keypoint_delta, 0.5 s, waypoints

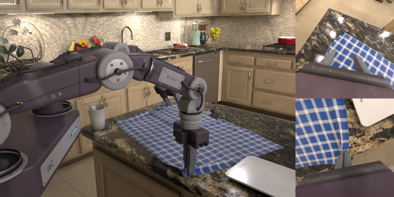R 117 460 770, -1 100 0, 51 0 -86, 2. L 127 445 1386, 36 81 45, 78 -1 -62, 66. Camera 480, -1 28 96, 100 3 0

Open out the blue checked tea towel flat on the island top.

R499499498498501505503501497 L447449436454511547428516466
